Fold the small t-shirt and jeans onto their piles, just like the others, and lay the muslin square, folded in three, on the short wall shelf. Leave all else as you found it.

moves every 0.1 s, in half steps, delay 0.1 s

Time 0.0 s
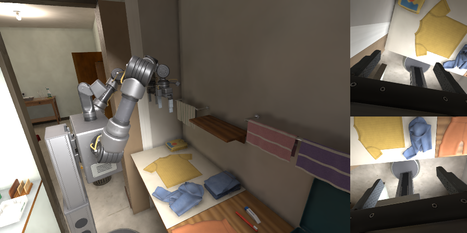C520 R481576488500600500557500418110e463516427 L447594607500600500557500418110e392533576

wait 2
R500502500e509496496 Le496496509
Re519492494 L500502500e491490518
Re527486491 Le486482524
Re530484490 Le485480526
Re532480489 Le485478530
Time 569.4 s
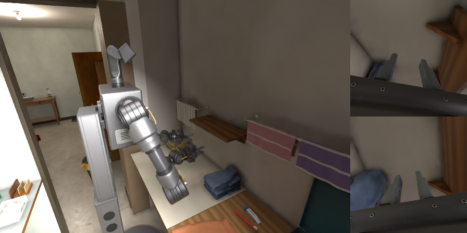C520 R538650505582509556507400505032e491644406 L524651554599510512513405471047e393652552

R487474518508496488503 L481470542482482478505
R489474517508496488500 L481472542482482478500
R490474515507496490500 L480474544484482479500
R488476514507498490500 L480476539486484479500
R489476513506498492504 L480476539487484482500
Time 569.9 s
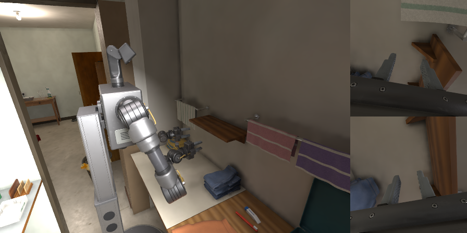C520 R535644508581498559499400499035e490645408 L519645564596495527499401486052e389652547

R490480511506498492500 L482478536487486482500
R493484510505498494500 L484480532487488485500
R496488509504498493500 L488486525490492488500
R496490507 L491490518493492492503
R497494505 L495494511
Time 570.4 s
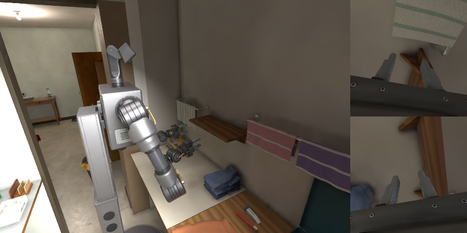C520 R533640511580492560493400495039e490646410 L516640572592487536488401495052e389652543

R497498501503500499504 L498498504499498497500
R500500500 L499498502501500498497
R500500500500500500500 L500500500
R500500500500500500497
R500500500500500500500
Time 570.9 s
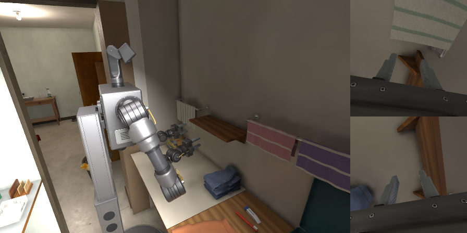C520 R533640511580491560493400495040e489646410 L516640572592486537487401495050e389652543

hold
hold
B500500501
B500500509
B500500523
R499500502 L499500502 B500500541
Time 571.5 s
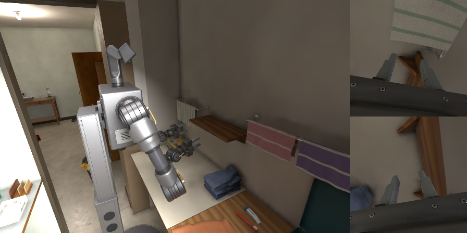C520 R532640514578491562493400494040e491646412 L513640575591486539487401494050e387652542

L496500503 B500500555
R497500505 L496500504 B500500566
B500500572
B500500574
B500500570
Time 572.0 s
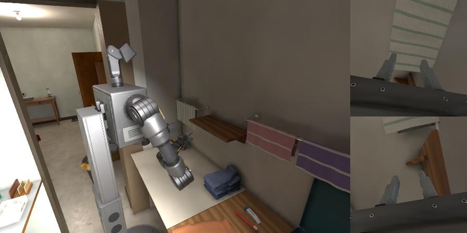C520 R519640541562491578494400493040e502646433 L486640595580486559489401492050e371652535

B500500564
B500500553
B500500537
R501500498 B500500520
R502500496 L504500497
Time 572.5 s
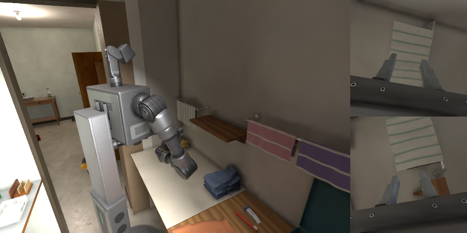C520 R505640558548491587495400492040e507646448 L464640606569486571490401490050e360652527

R504500496
hold
hold
hold
hold
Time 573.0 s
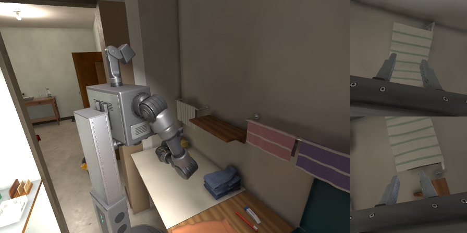C520 R506640558548491587495400492040e507646448 L465640606569486571490401490050e361652527

R500504500 L500504500
R501514498e500514500 L501514498e500514500
R500528500e500530500 L501528498e500530500
R500544500e500544500 L500544500e500544500
R499552502e498546499 L499554502e500546500
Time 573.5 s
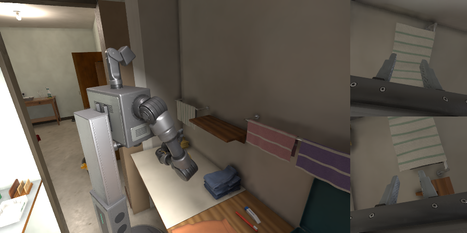C520 R506645557548491587495400492040e507651448 L465645606569486571490401490050e361657527

R500558500e496546498 L499558502e500546500
R500552500e498546499 L500552500e500546500
R501546498e500546500 L501544498e500546500
R500542500e500546500 L501542498e500546500
R500544500e500546500 L500544500e500546500
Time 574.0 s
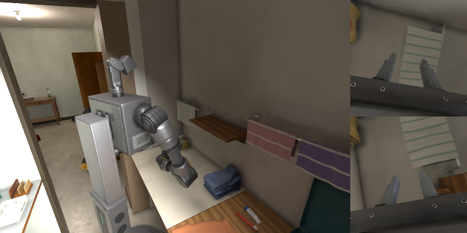C520 R506658557548491587495400492040e507662447 L465658606569486571490401490050e361668527

R500546500e500546500 L499546502e500546500
R500546500e502546501 L500544500e500546500
R500546500e500546500 L500544500e500546500
R500542500e500546500 L500542500e500546500
R500542500e500546500 L500542500e500546500
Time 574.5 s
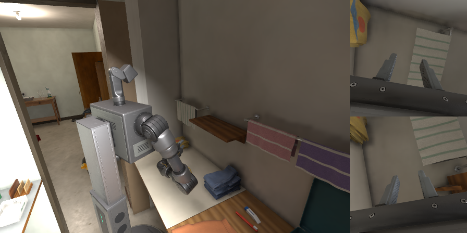C520 R506669557548491587495400492040e506673447 L465669606569486571490401490050e361679527

R500534500e504544502 L500534500e500546500
R500522500e504532502 L500524500e500534500
hold
hold
hold
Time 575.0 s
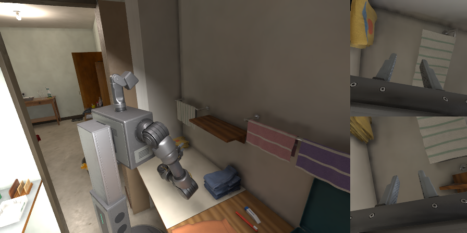C520 R506673558548491587495400492040e507679448 L465674606569486571490401490050e361686527

hold
hold
R503498504503500499505 L504496509501500498505
R506494510506502496506 L510490516504502496500
R513486515510502494500 L517484529508502493500
R515482519513502493511 L521484533509502491503
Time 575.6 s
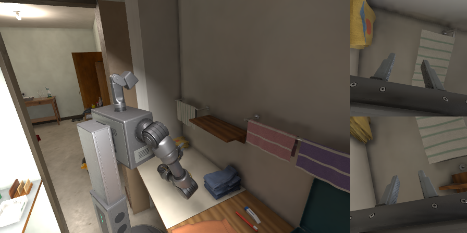C520 R507673559549488586494401489046e507679449 L466673608569483570488401488055e363686530

R517480520513502491500 L523482538510502489500
R519478521515504492505 L527478540513504488503
R520476523516504490500 L528476543513504487500
R521474526516504490505 L529476546513504487504
R521476526517504488500 L530476546512504486500
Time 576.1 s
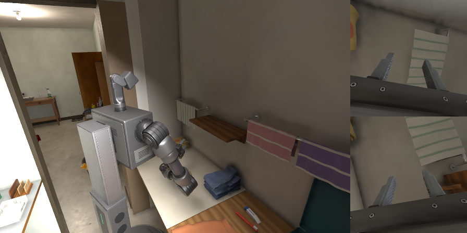C520 R511667564549474583486404477061e507679455 L472667618568470567478405479064e371686540

R522474527517504488505 L533476550513504487500
R522474527516504490500 L535476551513504487500
R521474529515502492503 L534476553513504488505
R521476529514502494500 L532476547509502491500
R521476529513502493500 L532474543506502492500
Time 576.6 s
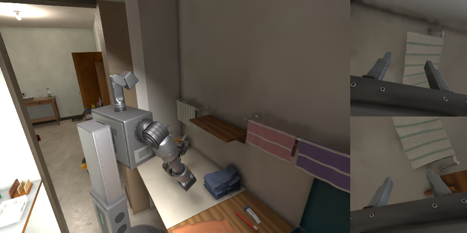C520 R516661571549458577478409465069e506677464 L480662630566455560467411470070e383682552

R521476526510502494500 L533476537505502494500
R519476525507502495500 L531478536504502496500
R519478525 L528482534504500497500
R517478529503500499504 L526480533
R521478530503500499500 L527476531
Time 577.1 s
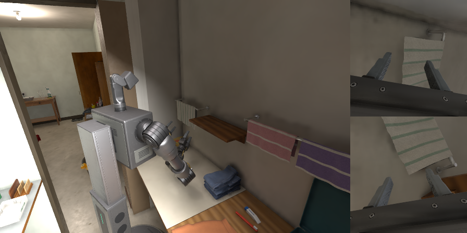C520 R521655577548451573473413459069e506675471 L488656639565450557463414466070e393678560

R524480532 L528474529
R525478535501500498497 L529476528500500500500
R523480534 L530476526
R523478534501500498500 L530476526501500498500
R522480531 L528478525
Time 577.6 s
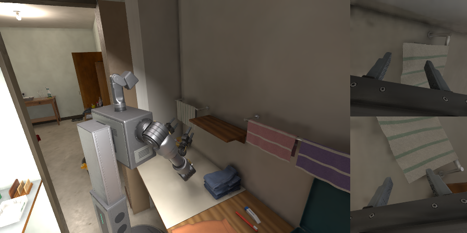C520 R527650586547450572472414458070e507671478 L495650647564449557462414466070e401673566

R520480528 L523480521
R517484524 L520482519
R513486518502500501500 L517484515
R511488514 L513488513
hold
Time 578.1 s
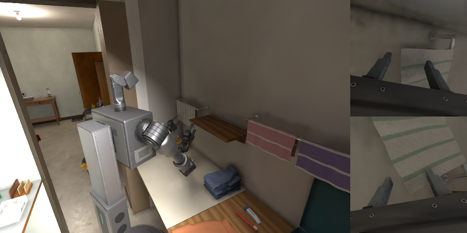C520 R531646592547449572472414457070e508668483 L500646651564449557462414465070e406669570

hold
R500500500
hold
L500500500
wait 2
L500500500
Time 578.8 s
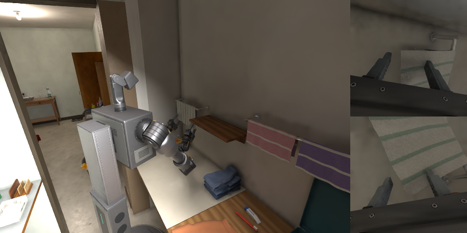C520 R532646593547449572472414457070e508668484 L501645652564449557462414466070e407669570

hold
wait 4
R500500500501500498492 L498500499500500500492
hold
R500498500
L502500501
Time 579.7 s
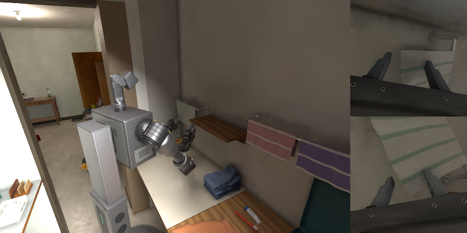C520 R532646593547448571472414457062e508668484 L500645652564449557462414466070e407669570

hold
hold
hold
R500500500500500500486 L498500499500500500487
R500498500
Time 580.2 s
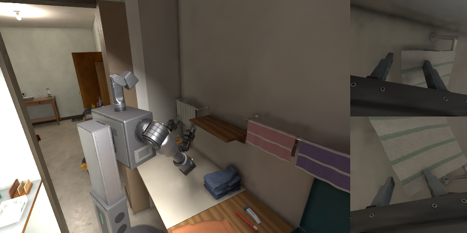C520 R532645593547448571472414457062e508668484 L501646652564449557462414466055e407669570

L500500500
hold
R500500500500500500484 L502498501500500500483
R500498500
R500498500500500500482 L500498500500500500482
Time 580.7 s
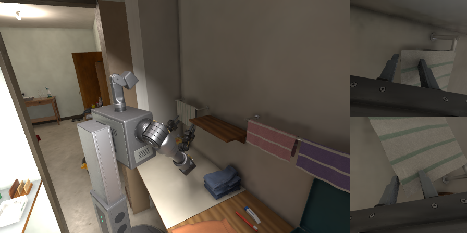C520 R532645593547448571472414457032e508668484 L501645652564449557462414466032e407669570

R500496500
hold
hold
R500500500
R500500500500500500492 L500500500500500500491
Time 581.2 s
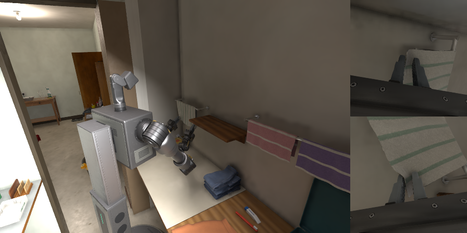C520 R532645593547448571472414457016e508668484 L501645652564449557462414466016e407669570

hold
R499498502500500500497
hold
R500498500500500500505
L500498500
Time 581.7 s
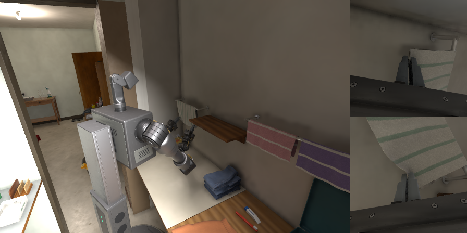C520 R532645593547448572472414457002e508667484 L501645652564449557462414466005e407669570

L500498500500500500495
R500500500500500500495
L503500499
hold
hold
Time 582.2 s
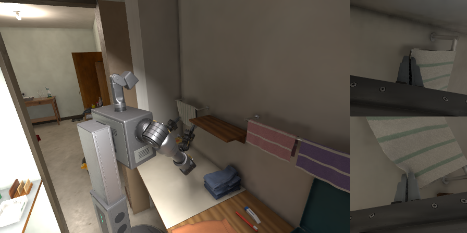C520 R532645593547448572472414457002e508667484 L501645652564449557462414466002e407668570

hold
hold
hold
hold
hold
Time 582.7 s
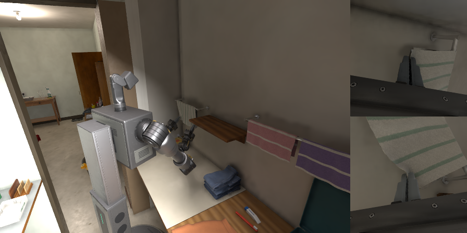C520 R532644593547448572472414457002e508667484 L501645652564449557462414466002e407668570

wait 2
B496500500
B485500500
L496498498 B470500500
R495494493500500500500 B455500500
B445500500
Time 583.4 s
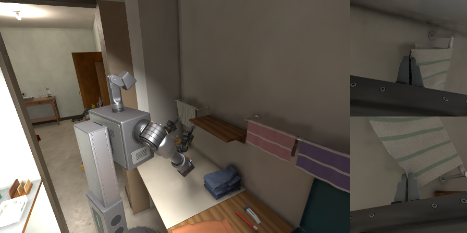C520 R526645586547449572472414457002e501667476 L495646645564449557462414466002e400668562

L495492493 B440500499
B442500499
R503504504 B447500499
B460500500
B475500500
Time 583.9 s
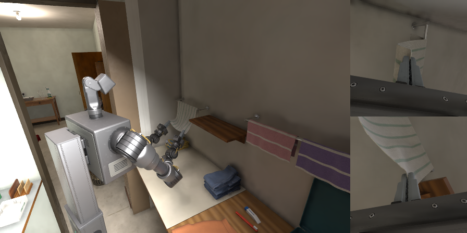C520 R507644564547448572472414457002e483667455 L476645623564449557462414466002e382669542

hold
hold
L506506505500500500500
hold
hold
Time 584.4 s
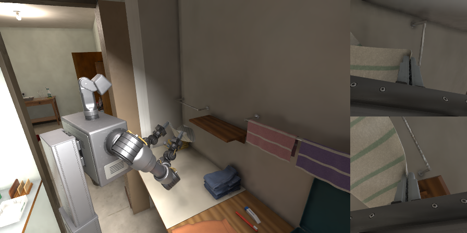C520 R506645563547449572472414457002e482667453 L475646622564449557462414466002e381668540

hold
hold
hold
hold
hold
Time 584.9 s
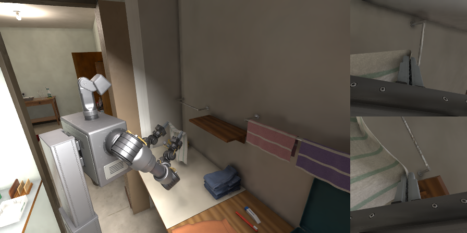C520 R506645563547449572472414457002e482667453 L475645622564449557462414466002e381668540

R498492499 L499492497
R500484500e500484500 L500482500e500484500
R500468500e500468500 L500470500e500466500
R500454500e500454500 L500454500e500454500
R499442497e504452500 L499444497e498454499
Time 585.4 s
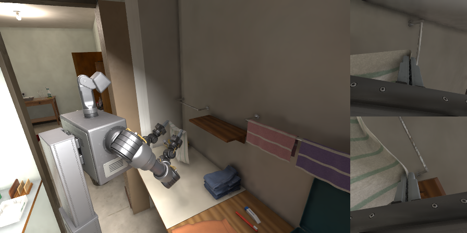C520 R506639563547449572472414457002e482662453 L475640622564449557462414466002e381663540

R499442497e505452498 L498442499e500454500
R500450500e503454499 L500450500e500454500
R500456500e500456500 L500456500e500454500
R500456500e500454500 L500456500e500454500
R500456500e498454499 L500456500e500454500
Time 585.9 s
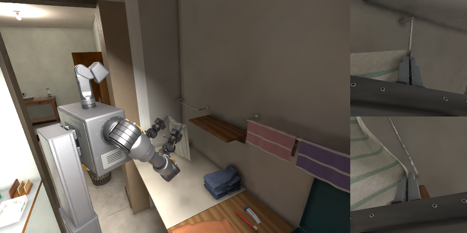C520 R505626562547449572472414457002e483651453 L475627622564449557462414466002e381652540

R500454500e500454500 L500454500e500454500
R500454500e500454500 L501452498e500454500
R501454498e500454500 L500454500e500454500
R500456500e498454499 L500456500e500454500
R498462499e496456500 L498462499e500454500
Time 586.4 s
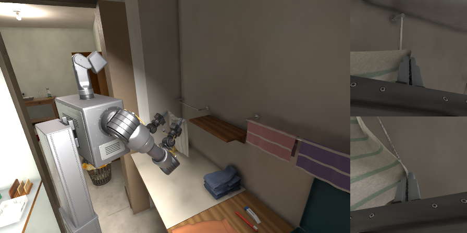C520 R506615562547449572472414457002e483640453 L475616622564449557462414466002e381641540

R498472499e493464501 L499472497e501460498
hold
L500498500
hold
hold
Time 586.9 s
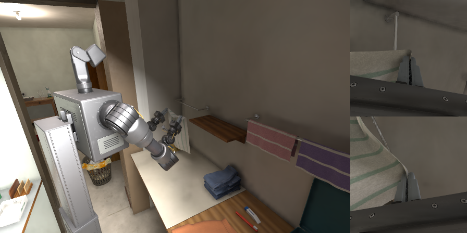C520 R505612562547449572472414457002e482635453 L475613622564449557462414466002e381636540

hold
hold
hold
hold
hold
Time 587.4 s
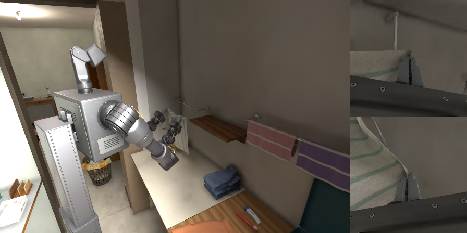C520 R505612562547449572472414457002e482635453 L475613622564449557462414466002e381636540

hold
hold
hold
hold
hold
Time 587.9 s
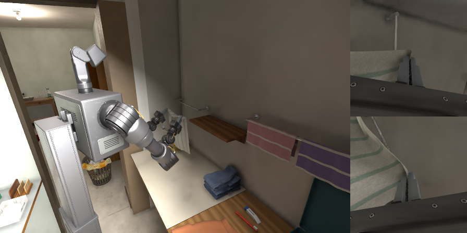C520 R505612562547449572472414457002e482635453 L475613622564449557462414466002e381636540

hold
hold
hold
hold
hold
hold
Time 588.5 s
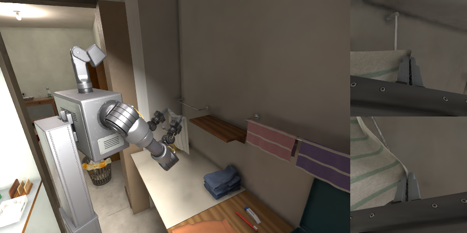C520 R505612562547449572472414457002e482635453 L475613622564449557462414466002e381636540

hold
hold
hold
R501500498496498503500 L501498498499500502500
R502500496492494503500 L501498494496500503500
R502500492487492504500 L502498492495502506500
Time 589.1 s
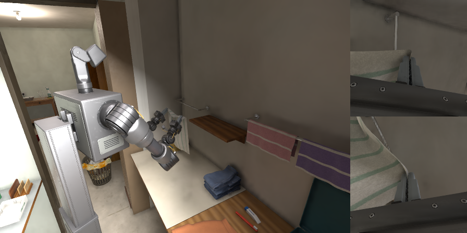C520 R506612562547451573474413459002e483635452 L475613622564450558463414466002e380636540

R501498489484490505500 L502500487494502508500
R499498488483488507500 L502498487494502508500
R499498488481486506500 L503498486491500509500
R502500487479484507500 L503498486491502509500
R503502486478484509500 L504500484490502511500
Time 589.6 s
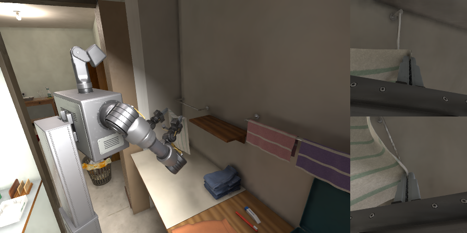C520 R506612560541465584482406470002e495633442 L476612619568458560469409473002e377639538

R504502484477486511500 L504498484492502512500
R502502483477486511500 L504498484492502512500
R502500483477488511500 L504500484490502511500
R503502481479490512500 L504502484490502511500
R503504481479492512500 L504500482490502511500
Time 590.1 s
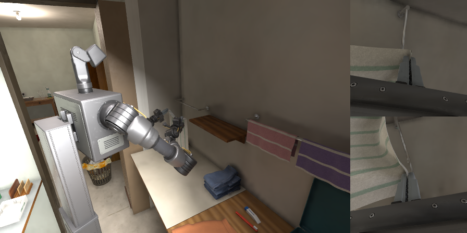C520 R506613556534486593493401488002e506628433 L477613615573470561477405480002e374641536

R504504482479494512500e539470475 L505500480490502511500
R505502480480496513500e538470478 L504502478490502511500
R505504480480498513500 L504504478493502510500
R507506477480500513500 L504506478493502510500
R507506477480500513500 L507504477493502510500
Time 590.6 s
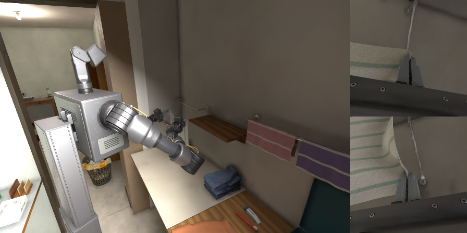C520 R508614551532505595504400504002e514622427 L478613609576481562485402488002e373642534

R508508475480500513500 L508504475492502512500
R509506473480498513500 L509504473492504512500
R509504473480500513500 L510504471490504511500
R510506471478500513500 L510506471491504509500
R507506472480500513500 L510506471493502510500
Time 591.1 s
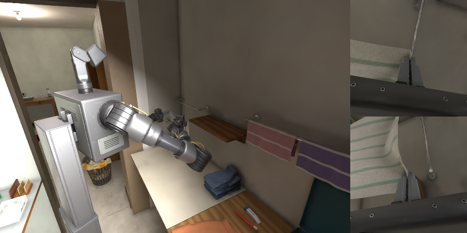C520 R510615544530524592514403521002e522614422 L480615603579492561494400495002e373643532

R510504471480500513500 L508506470493502510500
R507506472481500511500 L511506470492504512500
R510504471483500512500 L511506470492504512500
R509506473485500513500 L511506474492504512500
R511504474486502511500 L510506476492504512500
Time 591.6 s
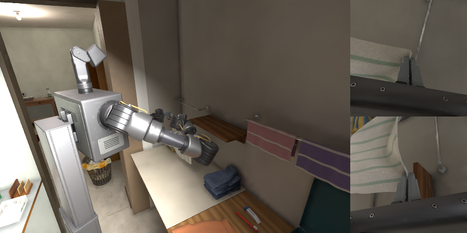C520 R512617537527539588523409534002e528603419 L483616596581503559503400502002e375644529

R513504473488504510500 L512508477492504512500e508496502
R513510473490504511500 L514512476492502512500e509496500
R513516473489506513500 L515516474492504512500
R515520474491510513500 L518520473492504512500
R515524474491512513500 L518524473491504513500
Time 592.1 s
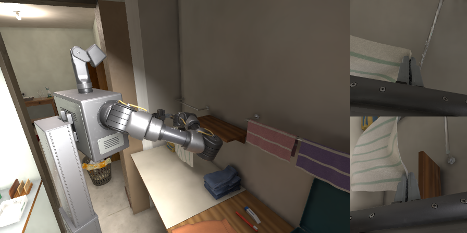C520 R516619531527549583533415540002e531597418 L486619590582515556513401508002e377643529

R516528472493514514500 L517528475491504513500
R518530473494516513500 L517530475491506513500
R519534471494516513500 L518532473491506513500
R518534473494516513500 L519532471491504513500
R517532475495516515500 L518532473491504513500
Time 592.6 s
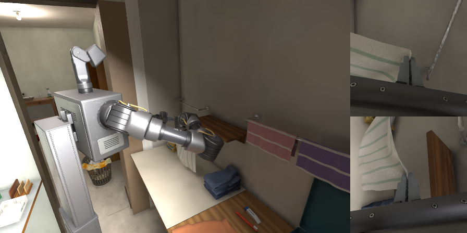C520 R520627524532557576548421539002e532597415 L491627583581528551524404515002e380642527

R515530479496516513500 L516530477492504512500
R516530481496516512500 L514526480493504510500
R513528482495514511500 L513526482493504510500
R511524483497512510500 L510522485496504509500
R509520487496510507500 L509518487496502507500
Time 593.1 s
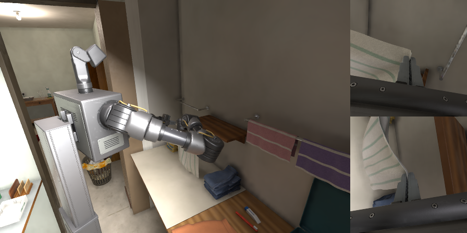C520 R524633519534562570560428535002e531598414 L494634578580538547533407519002e384642525

R507516490497508505500 L505512489497502505500
R503508495498504504500 L504506493
hold
hold
hold
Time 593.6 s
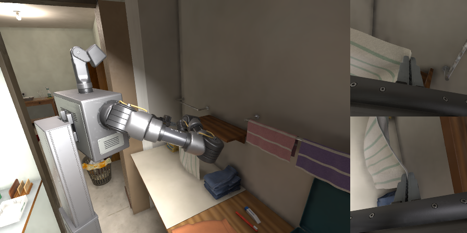C520 R524636518535564568563430534002e531598414 L495635577579540545535408520002e384641524

hold
hold
hold
hold
hold
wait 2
